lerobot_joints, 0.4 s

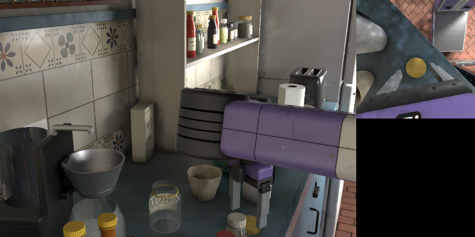R joints 44 91 103 93 -90 -76 -148, 346 -546 39, -1 0 -100, -20 98 0, 88. Torso joints 555. Camera 786 214 561, -31 -90 -30, -95 32 -1
{"j1.pos": 43.8, "j2.pos": 90.5, "j3.pos": 103.3, "j4.pos": 92.7, "j5.pos": -90.3, "j6.pos": -76.4, "j7.pos": -147.9, "grip.pos": 80, "t1.pos": 554.8}

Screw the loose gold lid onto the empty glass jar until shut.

{"j1.pos": 44.1, "j2.pos": 88.6, "j3.pos": 104.6, "j4.pos": 92.0, "j5.pos": -88.0, "j6.pos": -75.5, "j7.pos": -148.2, "grip.pos": 44, "t1.pos": 554.9}
